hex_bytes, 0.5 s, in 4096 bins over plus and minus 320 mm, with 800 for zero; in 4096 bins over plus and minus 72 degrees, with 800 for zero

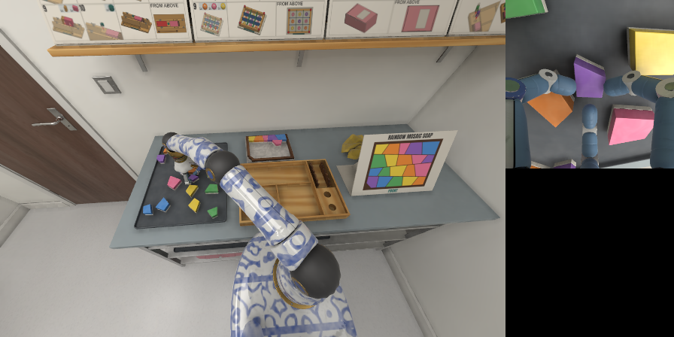R -321 720 496, 0 100 0, -76 0 -65, 31, tips 0 -25 132, 21 13 132, -19 11 131. Base. Camera 744, 0 79 61, 100 0 0

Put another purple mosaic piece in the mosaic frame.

800800800800800800EE180081D7FA7E67E97F58177F27F7800800800
